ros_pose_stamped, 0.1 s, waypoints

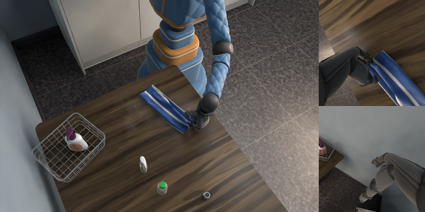R 596 52 1327, 0 0 -100, 100 0 0, 96, tips 17 -13 122, 29 106 123, 6 107 125, -18 107 121. L 334 631 786, 15 -69 -71, 14 -69 71, 13, tips 17 -21 123, 26 -72 125, 6 -28 90, -13 -41 66. Camera 765 1052 1905, -26 -42 -87, -87 50 2
right_pose: {position: {x: 0.5960, y: 0.0522, z: 1.3271}, orientation: {x: 0.707, y: 0.707, z: 0.000, w: 0.002}}
right_gripper: {position: 0.0960}
right_thumb: {thumb_x: 0.0168, thumb_y: -0.0126, thumb_z: 0.1220}
right_index: {index_x: 0.0291, index_y: 0.1060, index_z: 0.1235}
right_middle: {middle_x: 0.0056, middle_y: 0.1069, middle_z: 0.1246}
right_ring: {ring_x: -0.0180, ring_y: 0.1068, ring_z: 0.1211}
left_pose: {position: {x: 0.3344, y: 0.6306, z: 0.7861}, orientation: {x: 0.919, y: 0.094, z: 0.042, w: 0.381}}
left_gripper: {position: 0.0129}
left_thumb: {thumb_x: 0.0170, thumb_y: -0.0210, thumb_z: 0.1234}
left_index: {index_x: 0.0258, index_y: -0.0724, index_z: 0.1247}
left_middle: {middle_x: 0.0056, middle_y: -0.0285, middle_z: 0.0899}
left_ring: {ring_x: -0.0131, ring_y: -0.0405, ring_z: 0.0663}

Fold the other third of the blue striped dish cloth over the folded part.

right_pose: {position: {x: 0.5957, y: 0.0520, z: 1.3265}, orientation: {x: 0.707, y: 0.707, z: -0.001, w: 0.000}}
left_pose: {position: {x: 0.3356, y: 0.6240, z: 0.7883}, orientation: {x: 0.919, y: 0.093, z: 0.042, w: 0.381}}
left_gripper: {position: 0.0138}
left_thumb: {thumb_x: 0.0171, thumb_y: -0.0211, thumb_z: 0.1235}
left_index: {index_x: 0.0258, index_y: -0.0721, index_z: 0.1247}
left_middle: {middle_x: 0.0056, middle_y: -0.0287, middle_z: 0.0874}
left_ring: {ring_x: -0.0134, ring_y: -0.0406, ring_z: 0.0660}
